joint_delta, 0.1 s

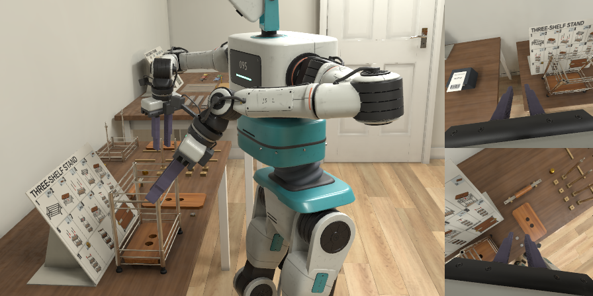R joints 76 66 -77 137 -99 103 -41, 321 -289 247, 4 -18 -98, -94 -35 3, 32. L joints 113 77 -116 132 68 -49 37, 472 233 304, 57 -30 -76, -46 -89 0, 32. Torso joints 386. Base. Camera 690 1231 729, -34 -89 -31, -93 37 -4

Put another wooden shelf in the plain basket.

R478536488514469501565500 L500500500500499499501500 B500500500
